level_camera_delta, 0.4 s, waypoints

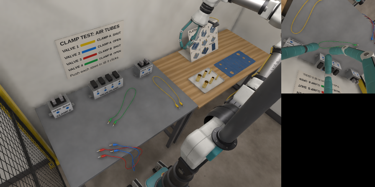R 287 592 824, -24 97 -5, -71 -21 -67, 18, tips 0 -29 199, 7 5 199, -7 4 199. Base. Camera 1955, 6 78 63, 100 -8 0

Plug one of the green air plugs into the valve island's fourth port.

R483520527503481556501t500500500i501500500m499500500
